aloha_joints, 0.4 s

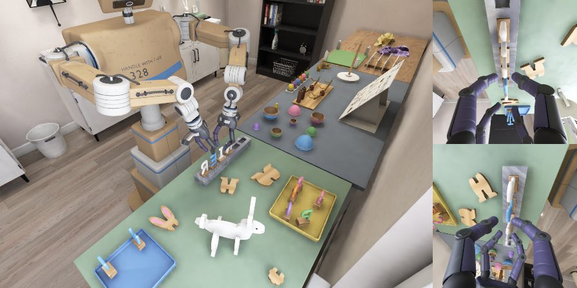R joints 90 6 -103 89 -62 -10 -9, 423 -27 908, 20 23 -95, -98 3 -20, 23, tips 0 -20 146, 0 20 147. L joints 88 12 -107 79 -54 8 -21, 424 55 879, 0 -33 -94, 100 0 0, 24, tips 0 20 146, 0 -20 147. Torso joints 540. Base. Camera 893 -522 1547, -49 57 -66, 77 64 -2
[1.532, 0.216, -1.867, 1.382, -0.943, 0.136, -0.373, 0.19, 0.000, 0.020, 0.146, 0.000, -0.020, 0.147, 1.579, 0.112, -1.794, 1.549, -1.089, -0.171, -0.148, 0.18, 0.000, -0.020, 0.146, 0.000, 0.020, 0.147, 0.540, 0.000, 0.000, 0.000]

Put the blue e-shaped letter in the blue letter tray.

[1.601, 0.345, -1.839, 1.502, -0.995, 0.167, -0.379, 0.19, 0.000, 0.021, 0.146, 0.000, -0.020, 0.147, 1.510, 0.051, -1.778, 1.246, -1.019, 0.111, -0.345, 0.19, 0.000, -0.021, 0.146, 0.000, 0.020, 0.147, 0.540, 0.000, 0.000, 0.000]
